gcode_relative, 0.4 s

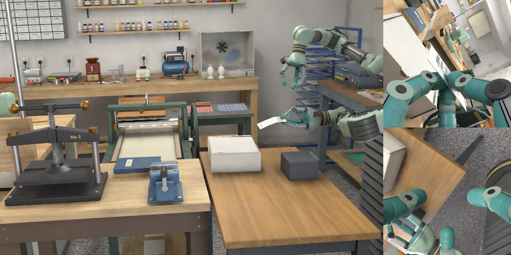R 485 -276 277, 25 25 -94, -97 4 -25, 50, tips 0 -33 147, 29 16 147, -28 16 147. L 593 -29 178, 100 -6 0, 0 0 100, 0, tips 0 9 146, 6 -3 146, -6 -3 147. Base. Camera 1070 1608 622, -6 -96 -27, -100 7 -3

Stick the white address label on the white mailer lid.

T1 G91 G1 X-0.3 Y-0.1 Z0.2 A0.0 B0.0 C0.0 S50.1
M100 (base) 86.1 0.0 0.1
